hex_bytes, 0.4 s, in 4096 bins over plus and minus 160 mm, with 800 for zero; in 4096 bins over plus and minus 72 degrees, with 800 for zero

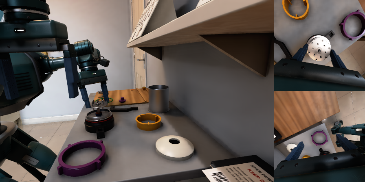R -182 67 286, 0 100 0, -100 0 5, 110. L -159 184 575, 20 96 -19, -67 0 -74, 75. Base. Camera 286, -1 25 97, 100 4 0

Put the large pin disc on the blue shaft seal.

8008008008008008000007E17FC87D800800800695800800800
